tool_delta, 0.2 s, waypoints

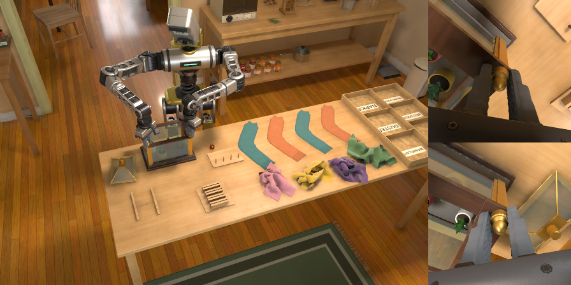R -299 1269 1298, 0 100 0, -48 0 -88, 19. L -89 1269 1375, 0 100 1, 75 1 -66, 19. Base. Camera 1449, 2 69 72, 100 -3 0

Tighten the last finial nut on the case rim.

R501500500500500500481 L501501500500500501481 B500500500
